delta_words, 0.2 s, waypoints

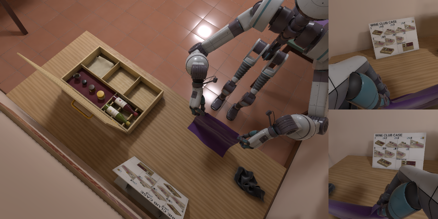R 321 1167 497, 47 83 -31, -60 4 -80, 0, tips 21 49 154, 30 63 155, 5 62 155. L 539 1159 337, -31 91 28, 59 -5 80, 0, tips 21 -49 154, 30 -64 155, 6 -62 154. Base. Camera 2197, 7 91 40, 100 -8 0

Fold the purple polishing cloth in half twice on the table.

R right 9 down 15 away 14 tipnear 1t502516495i499490497m501495498 L right 11 down 14 away 14 tipnear 1 tipleft 1t502484495i498512495m500504498 B500500500
